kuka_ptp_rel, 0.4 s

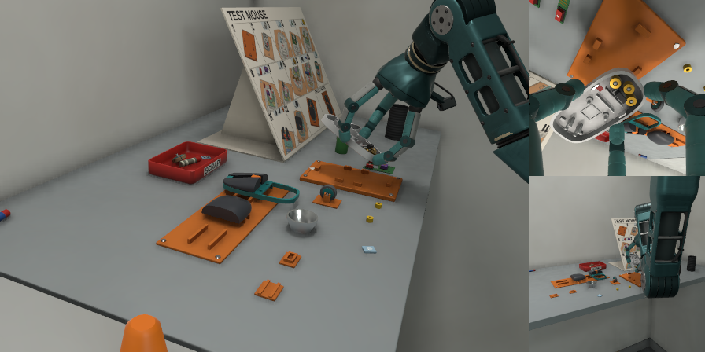R joints 65 3 136 -20 -98 -122, 236 -335 83, 39 -21 -90, 55 84 5, 64, tips 0 -48 152, 36 21 153, -27 16 154. Torso joints 663. Base. Camera 633 317 307, -31 -87 -38, -95 30 8

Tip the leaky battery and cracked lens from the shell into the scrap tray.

PTP_REL {A1 -3.22, A2 2.42, A3 -4.75, A4 -4.72, A5 -1.16, A6 -10.61}
GRIP(49.2)
